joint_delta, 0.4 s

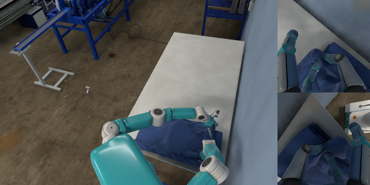R joints 112 17 -131 77 -48 42 109, 510 -69 89, 8 -1 -100, -60 80 -5, 1, tips 0 -9 122, 75 0 122, 0 5 119, -75 0 122. L joints 79 14 -68 27 -101 47 -30, 724 90 107, 50 -25 -83, 40 -78 48, 2, tips 0 5 121, 76 0 122, 0 -10 120, -85 0 118. Torso joints 465. Base. Camera -40 -422 1425, 27 62 -74, 86 -50 -11

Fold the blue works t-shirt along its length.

R500500500500500500500545t500478502i519500489m500525504r481500488 L500500500500500499500544t500525502i517500490m500479503r492500494 B500500500
